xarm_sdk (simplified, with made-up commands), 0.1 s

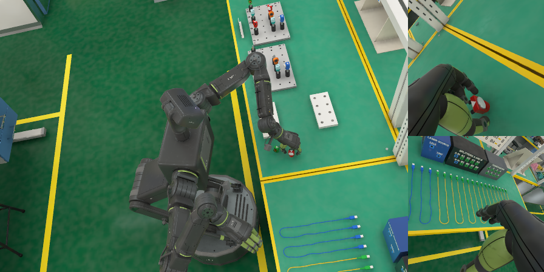R 318 -403 331, 0 0 -100, 94 -34 0, 96, tips 15 -12 123, 21 106 124, 4 106 125, -13 107 122, -28 104 102. L 456 110 29, 0 0 -100, -100 10 0, 26, tips 15 -18 124, 15 -75 125, 6 -43 74, -10 -40 66, -21 -39 59. Camera 519 -871 1750, -24 51 -83, 97 15 -19
right.set_servo_cartesian([318.3, -403.0, 331.1, 179.9, -0.1, 70.0])
right.set_gripper_position(850)
right.move_thumb(15.0, -12.0, 123.1)
right.move_index(21.1, 105.7, 124.2)
right.move_middle(4.0, 106.2, 125.3)
right.move_ring(-12.5, 106.7, 121.6)
right.move_little(-28.1, 104.4, 102.2)
left.set_servo_cartesian([455.9, 110.0, 29.4, -179.8, 0.0, -95.6])
left.set_gripper_position(233)
left.move_thumb(14.8, -17.9, 124.1)
left.move_index(15.0, -75.3, 125.3)
left.move_middle(6.0, -43.1, 73.8)
left.move_ring(-9.7, -40.0, 65.7)
left.move_little(-21.4, -39.3, 59.2)

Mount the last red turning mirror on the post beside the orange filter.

right.set_servo_cartesian([318.2, -403.1, 331.0, 179.8, -0.1, 70.1])
left.set_servo_cartesian([455.8, 110.1, 29.5, -179.8, 0.1, -95.6])
left.set_gripper_position(136)
left.move_thumb(14.8, -28.9, 124.1)
left.move_index(15.0, -63.3, 125.3)
left.move_middle(6.1, -43.1, 73.6)
left.move_ring(-9.7, -40.5, 65.1)
left.move_little(-21.1, -39.3, 58.9)
